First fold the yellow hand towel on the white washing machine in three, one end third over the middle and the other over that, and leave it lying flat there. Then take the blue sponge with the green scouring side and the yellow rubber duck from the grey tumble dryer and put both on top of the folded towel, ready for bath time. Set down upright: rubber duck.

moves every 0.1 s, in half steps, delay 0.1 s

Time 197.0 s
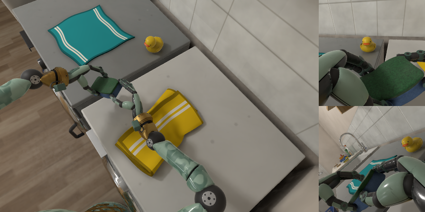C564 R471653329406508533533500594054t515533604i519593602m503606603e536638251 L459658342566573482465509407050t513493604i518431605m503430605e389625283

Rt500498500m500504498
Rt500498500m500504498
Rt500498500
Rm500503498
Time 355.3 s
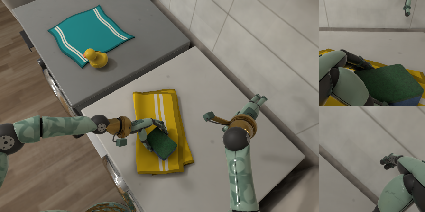C564 R570647313514594531572469562081t513469589i518610590m504611591e543625229 L508671298559567454436504423065t513500605i518423606m504422606e417626283

Lt500505499i500494499m500494499
Lt500501500
hold
Lm500501500
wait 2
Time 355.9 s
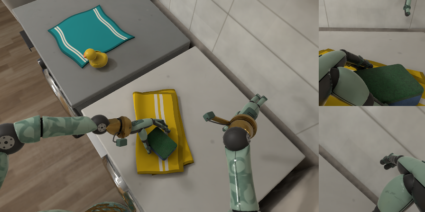C564 R570647313514594531572469562081t513469589i518610590m504611591e543625229 L508671298559567454436504423081t513507604i518414605m503414605e417626283

hold
hold
L494500497
L493500499
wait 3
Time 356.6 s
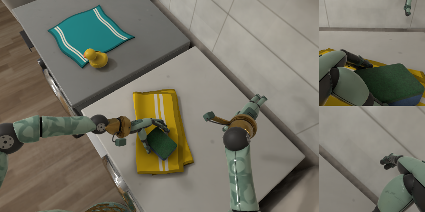C564 R570647313514594531572469562081t513469589i518610590m504611591e543625229 L507671299559567454436504423080t513507604i518414605m504415605e417626283

L498472496
L496442499
L482426514506496503500
L467426530513490506500
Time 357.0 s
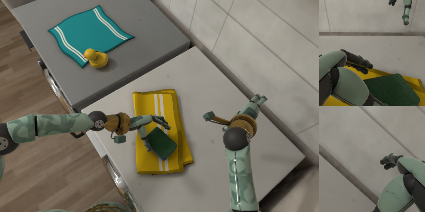C564 R570647313514594531572469562081t513469589i518610590m504611591e543625229 L506661300559568456437504422080t513507604i518414605m504415605e416619280

L450448549520486510500
L439472564523482513500
L434482569525480514500
L434486569526482513500
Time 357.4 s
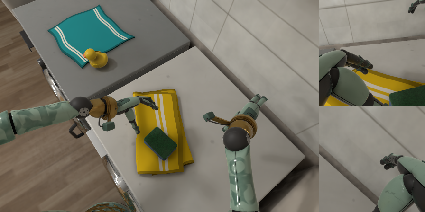C564 R570647313514594531572469562081t513469589i518610590m504611591e543625229 L496654312557578473445511417080t513507604i518414605m504415605e412612277

L434486569528480514500
L434486569528480514500
L435486568526480516500
L434486569526480516500
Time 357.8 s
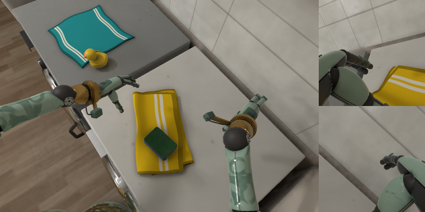C564 R570647313514594531572469562081t513469589i518610590m504611591e543625229 L480650331549587500457524413080t513507604i518414605m504415605e409607273

L434486569528480514500
L435486571528480514500
L435490571526480516500
L435494571525480514500
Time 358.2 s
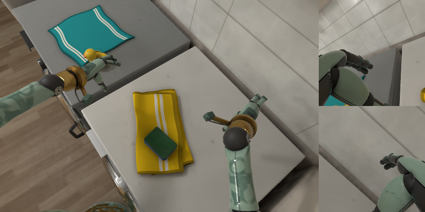C564 R570647313514594531572469562081t513469589i518610590m504611591e543625229 L465647348537590524466537413080t513507604i518414605m504415605e409607273

L432504571526482513500
L431512572525482512500
L433518574522482512500
L435518571522484512500
